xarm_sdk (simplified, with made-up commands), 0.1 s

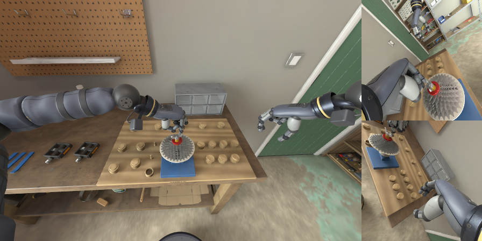R 444 -308 226, 0 -1 -100, 76 65 0, 47, tips 15 15 124, 24 78 125, 7 78 125, -10 41 66, -21 39 59. L 457 18 206, 7 -25 -97, -25 93 -26, 0, tips 21 -44 80, 17 -46 124, 6 -43 74, -10 -40 67, -22 -39 59. Base. Camera 136 6 542, 75 2 -66, 3 -100 0
right.set_servo_cartesian([443.8, -307.6, 226.3, -179.7, 0.3, 130.2])
right.set_gripper_position(420)
right.move_thumb(15.1, 15.4, 124.4)
right.move_index(24.0, 78.0, 125.5)
right.move_middle(6.5, 77.8, 125.1)
right.move_ring(-9.9, 40.6, 65.8)
right.move_little(-21.0, 39.3, 59.3)
left.set_servo_cartesian([456.9, 18.2, 205.6, -165.0, 0.2, -164.7])
left.set_gripper_position(0)
left.move_thumb(21.1, -44.3, 80.1)
left.move_index(17.4, -46.4, 124.0)
left.move_middle(6.1, -43.4, 74.2)
left.move_ring(-9.9, -40.3, 66.5)
left.move_little(-22.2, -38.6, 59.5)
base.move(0.0, 0.0, 0.0)

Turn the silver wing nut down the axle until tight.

right.set_servo_cartesian([442.3, -309.8, 226.2, -179.9, 0.2, 130.2])
right.set_gripper_position(418)
right.move_thumb(15.3, 15.6, 124.4)
right.move_index(24.0, 78.2, 125.5)
right.move_ring(-9.9, 40.6, 65.9)
right.move_little(-21.5, 39.3, 58.7)
left.set_servo_cartesian([451.8, 13.2, 205.3, -165.1, 0.0, -165.0])
left.set_gripper_position(4)
left.move_thumb(21.1, -44.4, 80.0)
left.move_index(15.4, -56.4, 127.0)
left.move_middle(6.3, -43.0, 74.5)
left.move_ring(-9.9, -40.3, 66.4)
left.move_little(-22.1, -38.6, 59.4)
